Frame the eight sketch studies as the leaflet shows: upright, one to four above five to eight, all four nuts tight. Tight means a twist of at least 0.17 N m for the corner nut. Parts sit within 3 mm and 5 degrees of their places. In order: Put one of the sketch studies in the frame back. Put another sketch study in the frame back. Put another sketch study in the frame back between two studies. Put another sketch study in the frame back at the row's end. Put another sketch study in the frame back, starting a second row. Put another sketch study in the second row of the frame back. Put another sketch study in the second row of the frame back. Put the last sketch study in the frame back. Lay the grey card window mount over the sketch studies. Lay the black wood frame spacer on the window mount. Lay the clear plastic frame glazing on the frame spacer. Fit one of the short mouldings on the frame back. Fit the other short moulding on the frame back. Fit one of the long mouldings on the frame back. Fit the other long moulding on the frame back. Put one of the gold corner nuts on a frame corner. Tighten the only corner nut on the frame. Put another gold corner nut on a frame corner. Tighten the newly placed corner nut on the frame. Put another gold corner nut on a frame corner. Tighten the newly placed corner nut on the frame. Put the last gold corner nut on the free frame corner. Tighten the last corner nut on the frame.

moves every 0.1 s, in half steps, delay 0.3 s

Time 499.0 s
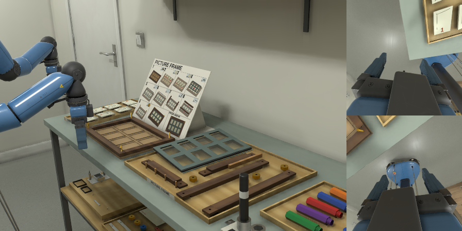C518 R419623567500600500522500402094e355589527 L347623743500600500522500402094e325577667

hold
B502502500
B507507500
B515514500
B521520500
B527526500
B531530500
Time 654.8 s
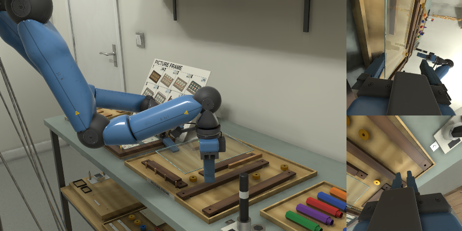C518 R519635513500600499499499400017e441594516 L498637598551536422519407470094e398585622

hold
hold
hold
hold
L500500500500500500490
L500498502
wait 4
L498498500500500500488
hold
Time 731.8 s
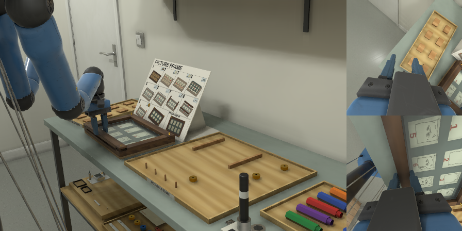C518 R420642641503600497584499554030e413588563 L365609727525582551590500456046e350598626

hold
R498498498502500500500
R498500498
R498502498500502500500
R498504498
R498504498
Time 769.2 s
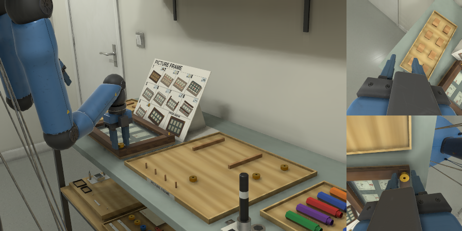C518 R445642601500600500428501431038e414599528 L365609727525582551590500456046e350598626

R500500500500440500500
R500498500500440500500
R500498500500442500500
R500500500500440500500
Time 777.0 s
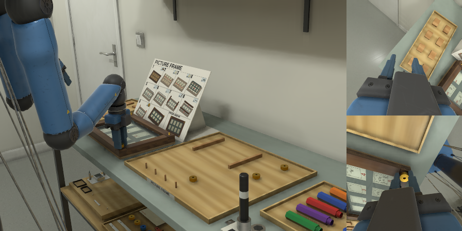C518 R445642601501600500445500416024e414599528 L365609727525582551590500456046e350598626

R500498500500570500500
R500498500502540500500
hold
R500498500500502500500
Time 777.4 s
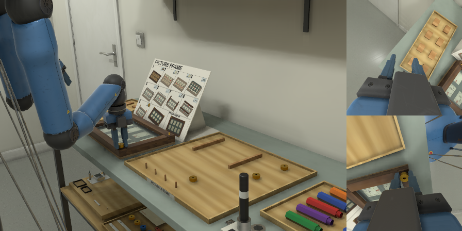C518 R445642601501600500407500462024e414599529 L365609727525582551590500456046e350598626

hold
hold
R500500500500500500514
hold
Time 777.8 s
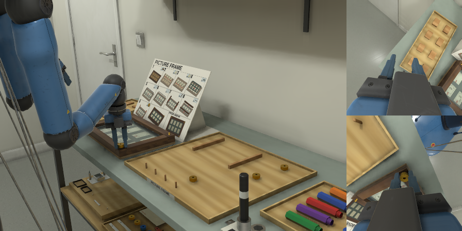C518 R445642601501600500402501480024e414599528 L365609727525582551590500456046e350598626

hold
hold
hold
hold
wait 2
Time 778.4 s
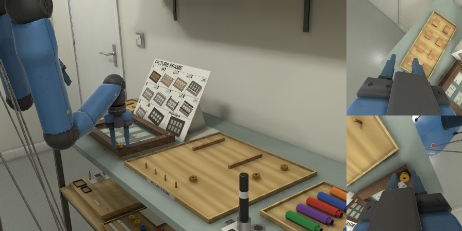C518 R445642601501600500402501480038e414599529 L365609727525582551590500456046e350598626

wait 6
R500498500500494500500
R500498500500472500500
R500500500500450500500
R500500500500440500500
R500500500500440500500
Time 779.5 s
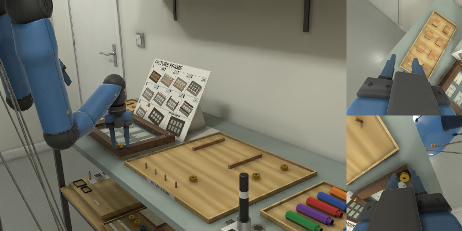C518 R445642601501600500403501475038e414599529 L365609727525582551590500456046e350598626

R500500500500440500500
R500500498500440498500
R500500498500440498500
R500498500500440500500
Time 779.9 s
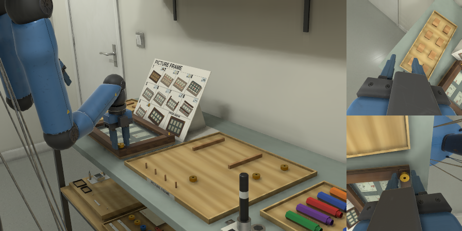C518 R445642601501600500424501435038e414599528 L365609727525582551590500456046e350598626

R500498500500442500500
R500500500500442500500
R500500500500440500500
R500500500500440500500
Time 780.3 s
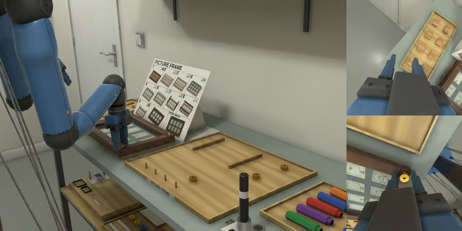C518 R445642601501600501461501408038e414599528 L365609727525582551590500456046e350598626

R500500500500440500500
R498500500500440500500
R498500500500440498500
R500500500500440498500
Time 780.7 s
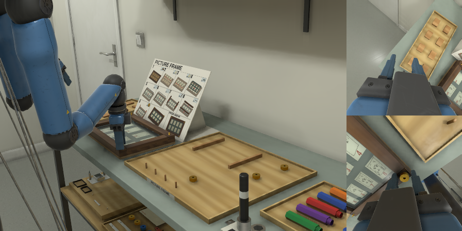C518 R445642601501600501506501400038e414599528 L365609727525582551590500456046e350598626

R500498500500440500500
R500498500500440500500
R502500500500442500500
R502500500500442500500
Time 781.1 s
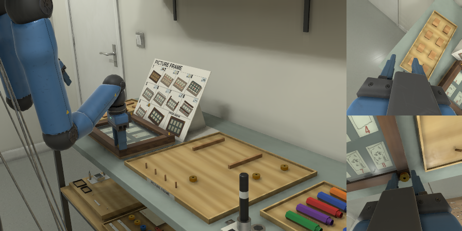C518 R445642601501600502551501414038e414599528 L365609727525582551590500456046e350598626

R500500500500440498500
R500500498500440498500
R500498498500440500500
R498498500498440500500
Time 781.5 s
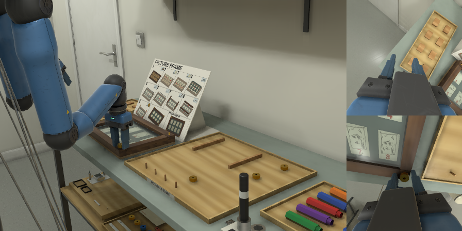C518 R445642601500600502584501445038e414599528 L365609727525582551590500456046e350598626

R500500500500440498500
R500500500500440498500
R500500500500446500500
R500500500500470500500
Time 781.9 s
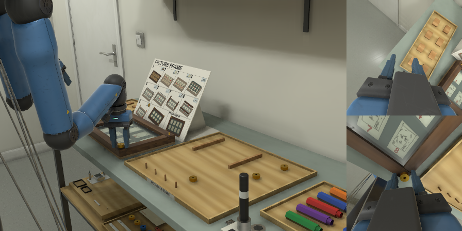C518 R445642601500600501599500489038e414599528 L365609727525582551590500456046e350598626

R500500500500490500500
hold
hold
hold
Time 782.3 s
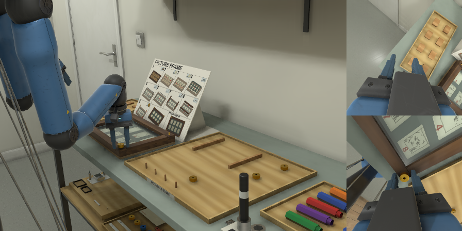C518 R445642601500600502598500521038e414599528 L365609727525582551590500456046e350598626

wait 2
R500498498500502500493
hold
R500500500500500500500
R500500500500500500504
R500500500500500500493
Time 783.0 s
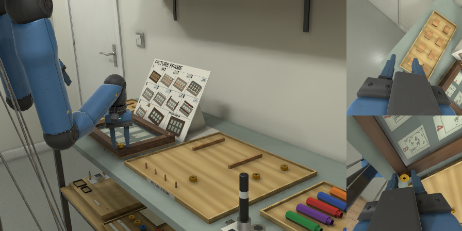C518 R445642601500600502598500520038e414599528 L365609727525582551590500456046e350598626

hold
hold
R500500500500500500493
hold
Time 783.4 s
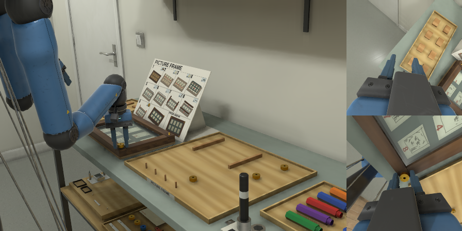C518 R445642601500600502598500520032e414599528 L365609727525582551590500456046e350598626

hold
R500500500500500500493
R500500500500500500504
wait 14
R500500500500508500500
R500500500500536500500
R500500500500564500500
R500500500500576500500
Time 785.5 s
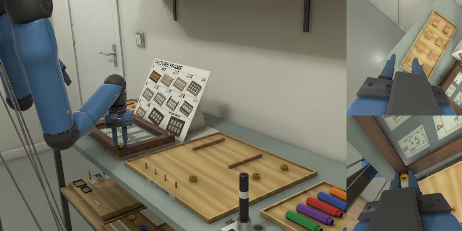C518 R445642601500600502598500520024e414599528 L365609727525582551590500456046e350598626

R500500500500576500500
R500500500500576502500
R500500500500578502500
R500500500500578502500
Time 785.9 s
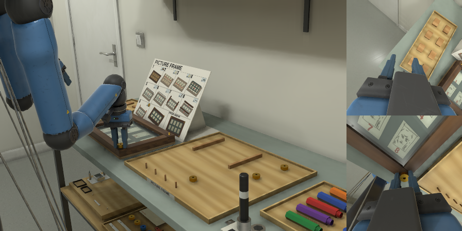C518 R445642601500600502598500479024e414599528 L365609727525582551590500456046e350598626

R500500500500578500500
R500500500500578500500
R500500500502576500500
R500500500502576500500
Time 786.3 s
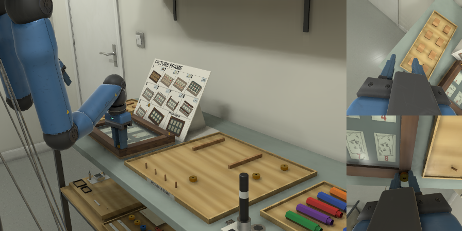C518 R445642601501600501569500428024e414599528 L365609727525582551590500456046e350598626

R500500500500578502500
R500500500500578502500
R500500500502578500500
R500500500502578500500
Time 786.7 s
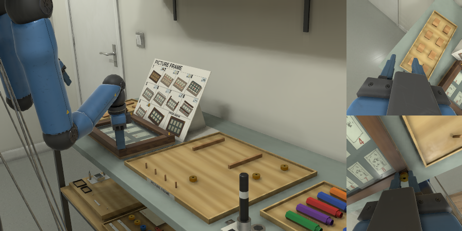C518 R445642601501600501517501401024e414599528 L365609727525582551590500456046e350598626

R500500500500576500500
R500500500500576500500
R500500500502578502500
R500500500502578502500
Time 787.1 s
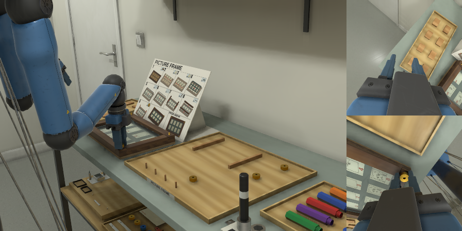C518 R445642601501600500458501409024e414599528 L365609727525582551590500456046e350598626

R500500500500576500500
R500500500500570500500
R500500500500542500500
hold
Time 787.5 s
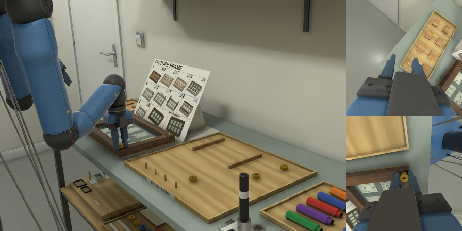C518 R445642601501600500414501449024e414599528 L365609727525582551590500456046e350598626

hold
R500500500500500500515
R500500500500500500514
hold
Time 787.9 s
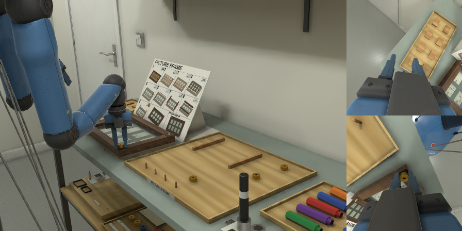C518 R445642601501600500402501480024e414599528 L365609727525582551590500456046e350598626

hold
hold
hold
hold
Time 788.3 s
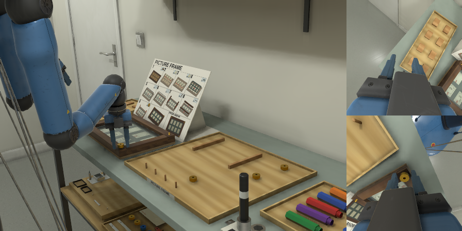C518 R445642601501600500402501480038e414599528 L365609727525582551590500456046e350598626

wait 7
R500500500500494500500
R500500500500472500500
R500498500500450500500
R500498500500442500500
R500500498500440500500
R500500498500440500500
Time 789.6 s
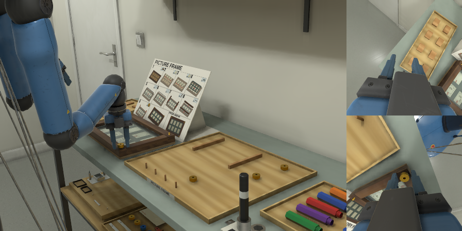C518 R445642601501600500404501470038e414599528 L365609727525582551590500456046e350598626

R500500500500440498500
R500500500500440498500
R500500500500440500500
R500498500500440500500
